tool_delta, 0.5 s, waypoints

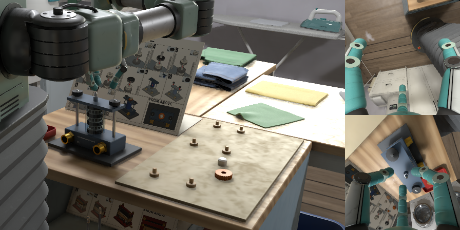R -161 375 1311, 0 100 0, -100 0 5, 41, tips 0 -28 146, 25 14 147, -24 15 147. L -612 253 1231, 0 100 0, 99 0 -15, 142, tips 0 82 147, 71 -41 147, -71 -41 147. Base. Camera 1429, 2 33 95, 100 -7 0

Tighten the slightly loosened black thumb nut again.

R482536500500499423499t500500500i500499500m500500500 L500500500500500500500 B500501500
